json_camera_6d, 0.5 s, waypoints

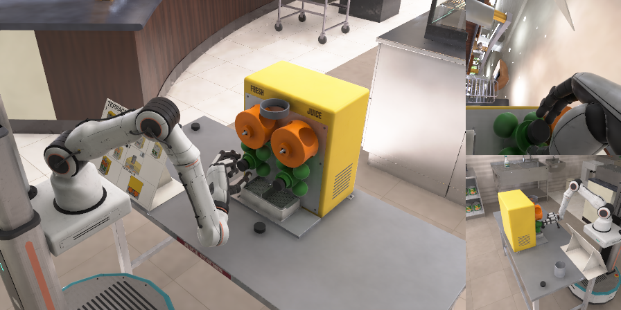R 28 43 1664, 69 -41 59, -59 -79 15, 51, tips 22 30 177, 33 104 178, 9 102 178, -14 58 86, -31 57 77. Base. Camera 1135, -1 -83 -56
{"arm": {"position": [0.028, 0.043, 1.664], "rotation": [-0.412, 0.454, 0.790, -0.591, -0.793, 0.148], "gripper": 0.051, "thumb": [0.022, 0.030, 0.177], "index": [0.033, 0.104, 0.178], "middle": [0.009, 0.102, 0.178], "ring": [-0.014, 0.058, 0.086], "little": [-0.031, 0.057, 0.077]}, "base": [0.000, 0.000, 0.000]}

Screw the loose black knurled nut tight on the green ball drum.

{"arm": {"position": [0.028, 0.042, 1.665], "rotation": [-0.022, 0.810, 0.586, -0.720, -0.419, 0.553], "gripper": 0.052, "thumb": [0.022, 0.030, 0.177], "index": [0.034, 0.103, 0.178], "middle": [0.009, 0.103, 0.178], "ring": [-0.014, 0.058, 0.093], "little": [-0.030, 0.057, 0.083]}, "base": [0.000, 0.000, 0.000]}
